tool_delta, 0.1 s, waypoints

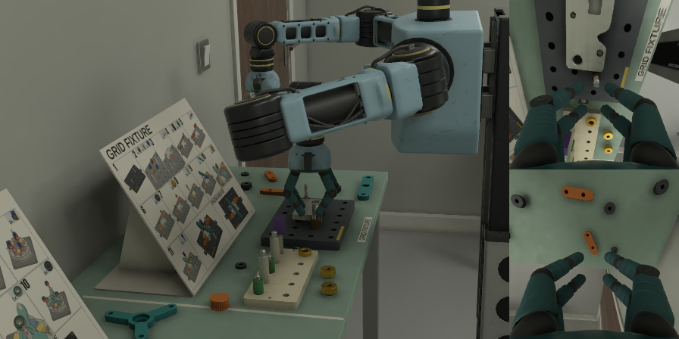R 4 445 1806, 0 100 0, -99 0 16, 27, tips 19 -21 131, 19 22 131, -19 21 131, -19 -21 131. L 89 519 1379, 1 100 0, 99 0 -15, 27, tips 19 22 131, 19 -21 131, -19 -18 130, -19 18 130. Base. Camera 596, -1 30 95, 100 5 0

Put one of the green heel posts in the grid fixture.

R500500500500500500501t500500500i500500500m500500500r500502500 L425450427500499486499t500500500i500500500m500497501r500503501 B500500500
